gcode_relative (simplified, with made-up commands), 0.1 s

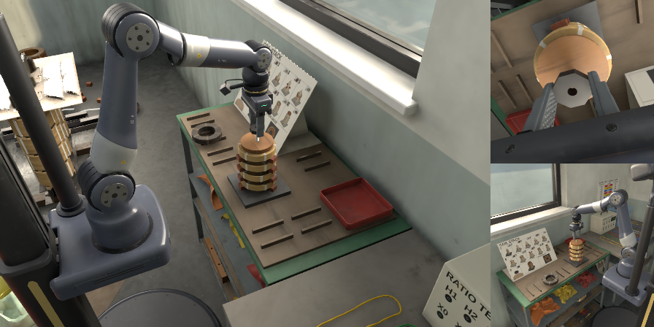R 500 88 241, 0 -1 -100, 3 100 -1, 40. Base. Camera 119 -799 881, 28 73 -62, 92 -39 -4

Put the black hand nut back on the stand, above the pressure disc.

G91 G1 X0.0 Y0.0 Z0.0 A0.0 B0.0 C0.0 S29.7
